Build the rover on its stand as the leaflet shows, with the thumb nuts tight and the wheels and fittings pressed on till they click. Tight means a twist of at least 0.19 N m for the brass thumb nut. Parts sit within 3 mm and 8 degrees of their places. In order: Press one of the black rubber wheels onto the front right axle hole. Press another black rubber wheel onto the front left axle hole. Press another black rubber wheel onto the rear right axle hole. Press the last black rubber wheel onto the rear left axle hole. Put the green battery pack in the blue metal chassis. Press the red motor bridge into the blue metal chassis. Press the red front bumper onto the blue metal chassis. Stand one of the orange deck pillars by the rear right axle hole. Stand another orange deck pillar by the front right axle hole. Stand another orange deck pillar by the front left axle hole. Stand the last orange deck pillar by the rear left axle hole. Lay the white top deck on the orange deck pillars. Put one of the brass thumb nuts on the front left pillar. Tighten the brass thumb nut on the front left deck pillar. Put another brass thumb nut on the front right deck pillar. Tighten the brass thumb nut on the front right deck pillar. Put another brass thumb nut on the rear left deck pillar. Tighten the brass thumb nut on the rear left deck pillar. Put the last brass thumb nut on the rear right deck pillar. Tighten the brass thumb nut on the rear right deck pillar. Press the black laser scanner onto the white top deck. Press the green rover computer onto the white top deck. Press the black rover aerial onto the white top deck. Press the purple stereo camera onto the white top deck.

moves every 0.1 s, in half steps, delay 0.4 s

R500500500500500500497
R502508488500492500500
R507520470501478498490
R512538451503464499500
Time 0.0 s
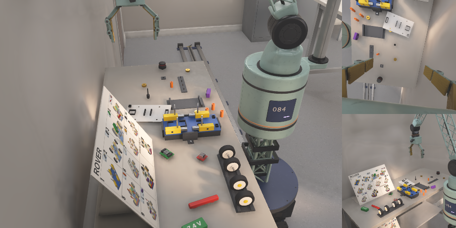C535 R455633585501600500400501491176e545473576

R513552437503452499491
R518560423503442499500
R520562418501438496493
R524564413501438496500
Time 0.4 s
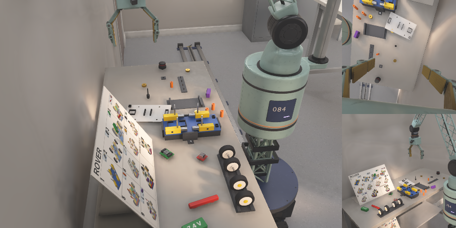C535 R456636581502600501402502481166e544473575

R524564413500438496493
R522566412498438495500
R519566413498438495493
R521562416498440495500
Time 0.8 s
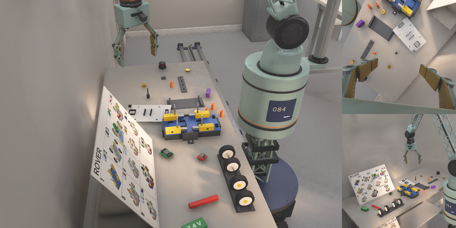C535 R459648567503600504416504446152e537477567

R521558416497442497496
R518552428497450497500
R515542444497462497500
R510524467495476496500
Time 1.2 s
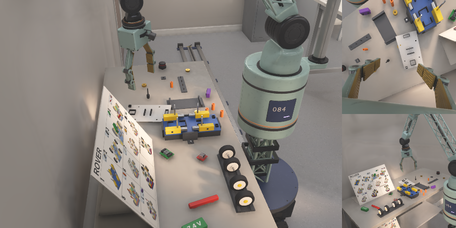C535 R464662549504600507450508414138e529482555

hold
R500500500
R499500502497502501500
hold
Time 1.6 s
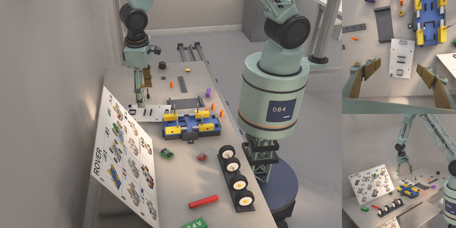C535 R467673533504599510485510402134e523488543

R500500500
hold
R500506500
R500520500e498520499
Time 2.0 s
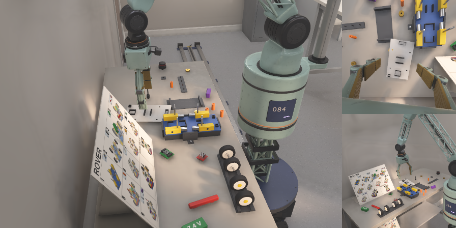C535 R468674532505600508490509401134e523489542

R500538500e500536500
R500548500e500546500
R500544500e500544500
R500536500e504540501
R500520500e507524503
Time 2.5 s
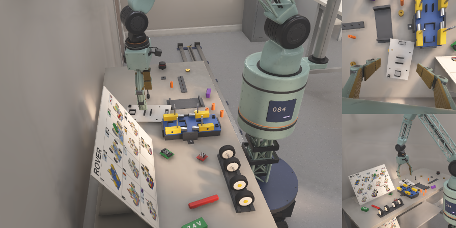C535 R468676532505600508489508401134e522490542

hold
hold
hold
hold
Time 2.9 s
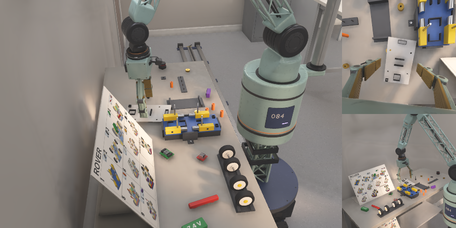C535 R468685532505600508489509401134e522500542

R500504500
R500518500
R499534502
R499540502
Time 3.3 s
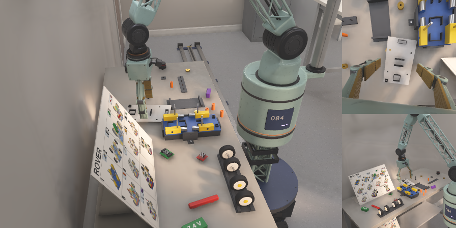C535 R468686532505600508489508401134e523501542

R501534503502500501500
R501520503
hold
hold
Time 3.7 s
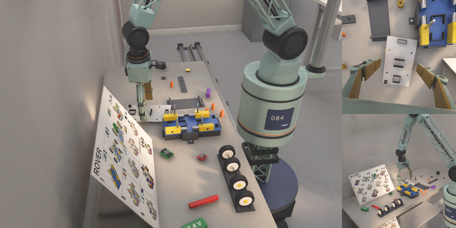C535 R468690532505600508489509401134e520503542

R500498500500500500469
hold
hold
hold
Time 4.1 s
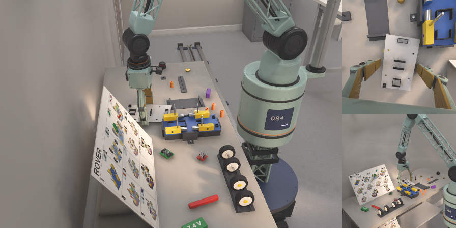C535 R468695532505599509489509401134e517506540

hold
hold
hold
hold
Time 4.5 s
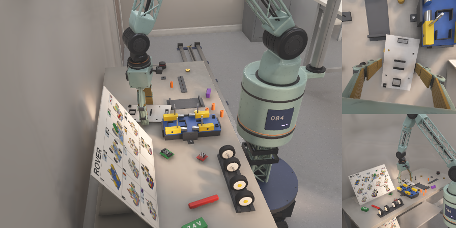C535 R468694532505599509489509401119e517506541

R502496505
R505490510
R504476508
R501462503
R500452500
R498448499
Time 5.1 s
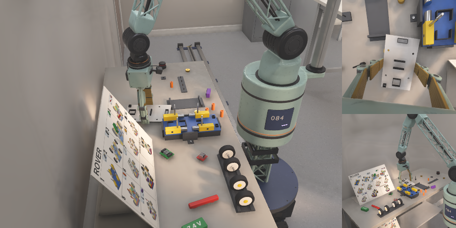C535 R468694532505599509489509401115e517506541

R500452500
R500460500
R500476500
hold
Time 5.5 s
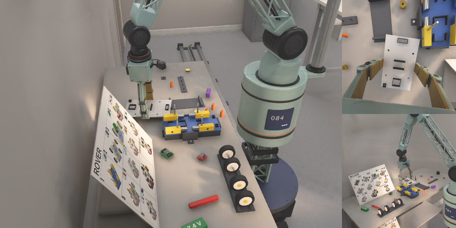C535 R469687534504600509489509401115e522501543

R500500500
hold
R497498497
R480492486497500503500
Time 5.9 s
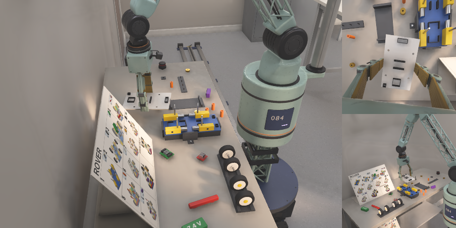C535 R469678534504600509489509401115e528497544

R460490475494500504500
R437508464490500505500
R428538458487500506500
R449572470
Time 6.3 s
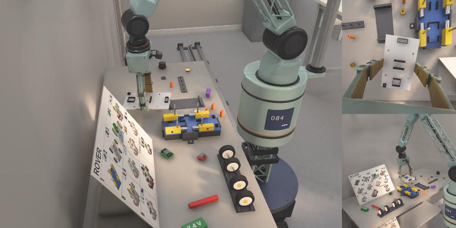C535 R468678533505599509489509401115e528497544

R481588487495500507500
R497576497
R502548501
R501520503
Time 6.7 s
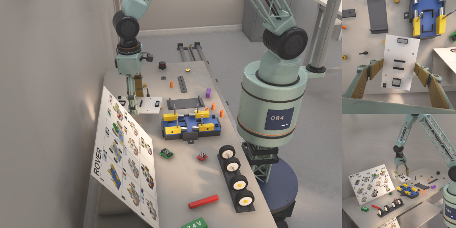C535 R457681526503600504489504401115e522501543

hold
R502506501501500498500
hold
hold
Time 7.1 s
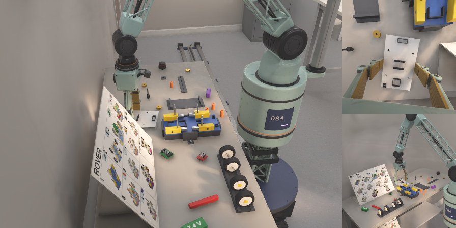C535 R454696525500600502489502401115e512510540

R503506499500500500515
hold
hold
hold
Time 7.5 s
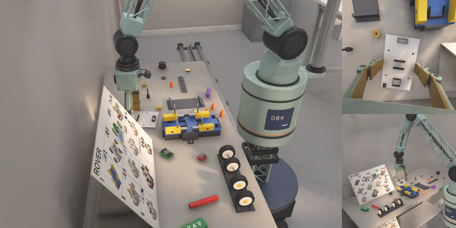C535 R454696525500600501489501401115e512510540

hold
hold
hold
hold
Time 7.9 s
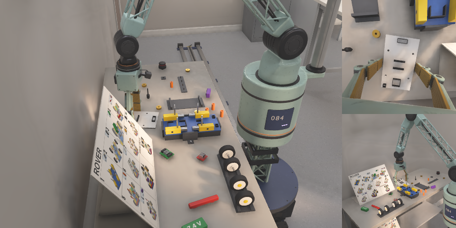C535 R454697525500600501489501401130e512510540

R503474497500502500500
R511444489500504500496
R525420473500510500500
R538416456501516498493
R551412442501520498500
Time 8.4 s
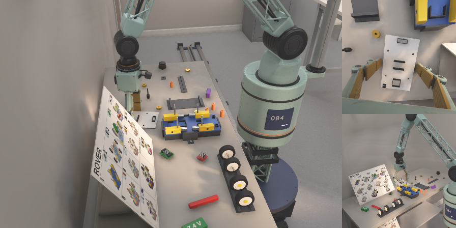C535 R455697525500600501489501401130e512510540

R558412436501522498495
R566430426501526498500
R575452419499530497495
R582474411499532497500
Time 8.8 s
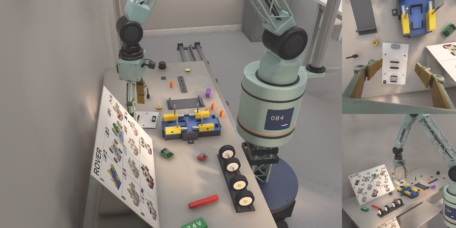C535 R461680518499600501480501402123e524501540

R581488409498534495495
R584498405498534495500
R586502406497534497495
R590504408497534497500
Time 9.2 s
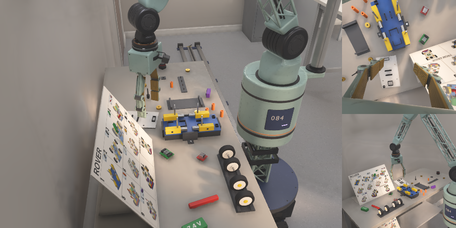C535 R475666502498600502460501408113e542491534

R587508409497534497495
R585512410495534496500
R583514409495532496495
R583516409495532496500
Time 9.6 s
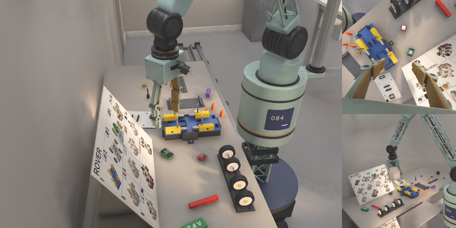C535 R493665483498600502438501421103e552488525

R585518410497534497495
R587520411497534497500
R585522408495534496495
R584522407495534496500
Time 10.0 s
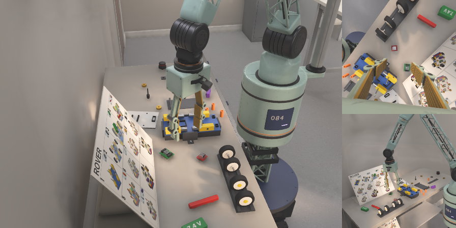C535 R511668464499600502421500439093e561488514

R582518411495532496495
R581520413495532496500
R578524416495530496500
R564532432497524497500
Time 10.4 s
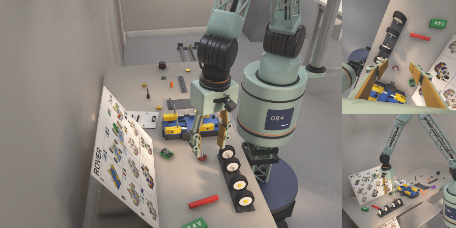C535 R528672445499600502408500462083e568491501

R545534453497516497500
R522524474495508496500
R509510493495502496503
R500502500497500497503
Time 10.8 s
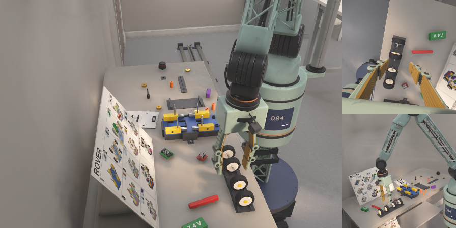C535 R545676427499600502401500484078e576495489

R500500500497500497503
R501500498498500499503
R500500500500500500495
R501500498500500500500
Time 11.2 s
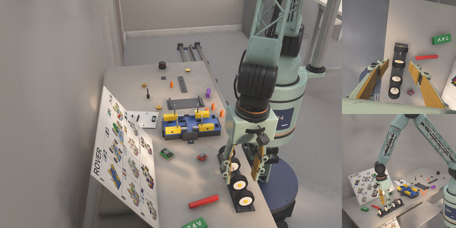C535 R549680423500600501401500489078e578499482

hold
hold
R501518503
R501532503500502500500
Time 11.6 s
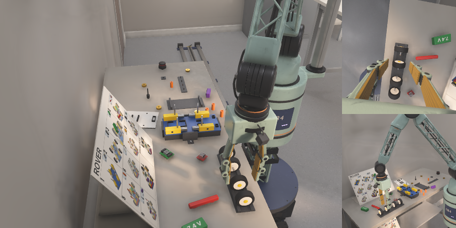C535 R549680422501600501401501489076e578498483

R502538501
R500530500
R499520502
hold
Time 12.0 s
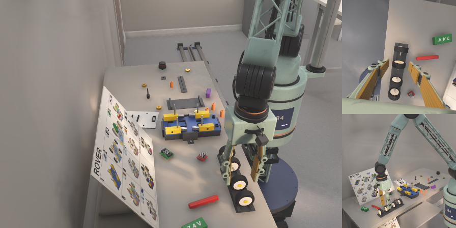C535 R549682423501600501401501489076e577499482

R500498500
R501498498498500499469
hold
R500500500500500500500
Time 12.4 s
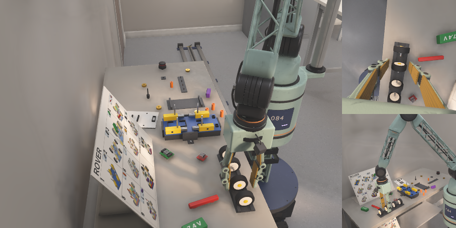C535 R549688423501600501400501490076e575503478

hold
hold
hold
hold
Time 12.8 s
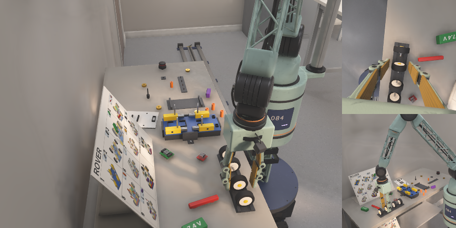C535 R549688423501600500401501490073e575502478

hold
R502478501
R502460501
R502466501
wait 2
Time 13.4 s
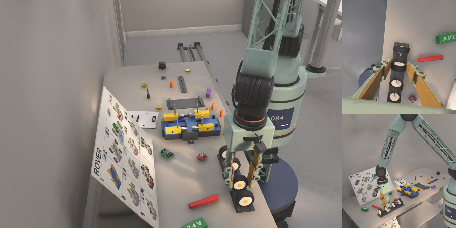C535 R549688423501600500401501490056e575502478

hold
R494480515
R489462534
R482444559
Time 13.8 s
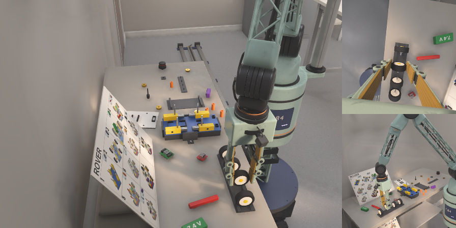C535 R550682423501600500401501490056e577499482

R477442574
R472456592
R470478604
R469498612
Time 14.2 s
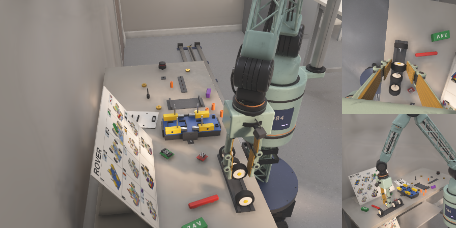C535 R548677427501600499401501490056e577496486

R469504612
R468522608
R469540601
R470556593
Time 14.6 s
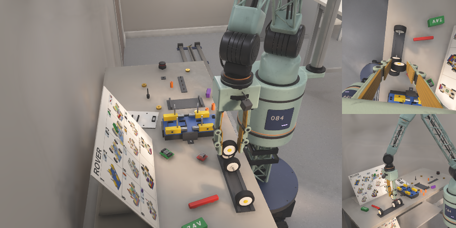C535 R542669447501600498401501490056e577487503

R473560584
R482550566
R490538545
R495520524
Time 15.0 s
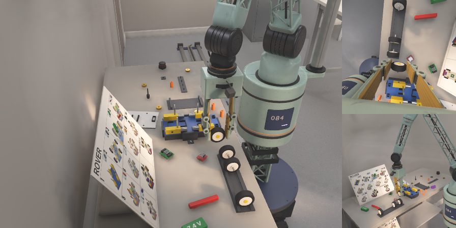C535 R535675469502600498401502490056e571485512

hold
hold
hold
R498500506
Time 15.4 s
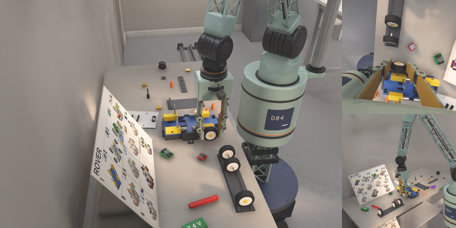C535 R532684481502600499401502490056e561489512

R497500509
R494500515500502500500
R496500516
hold
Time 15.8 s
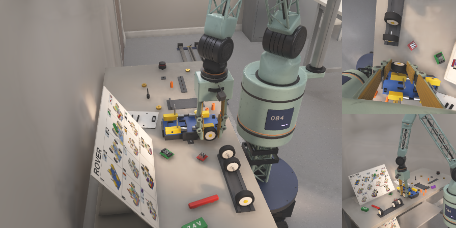C535 R532685482501600500401501490056e560490511

R500500504
hold
hold
R500498506
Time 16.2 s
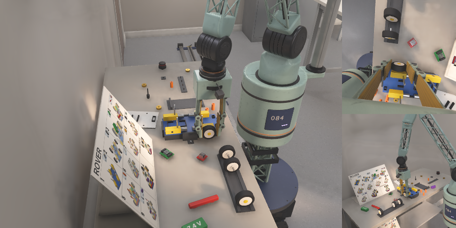C535 R531685485501600500400501491056e559489513

R498498510
R499498515
R499500515
hold
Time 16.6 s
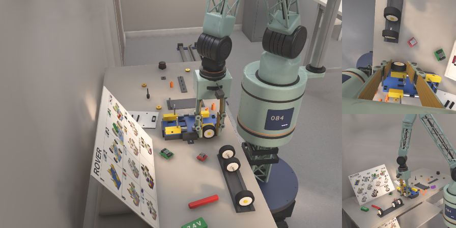C535 R531685485501600500400501491056e559489513

hold
R499500504
R500500500502500501515
R500500500502500501510
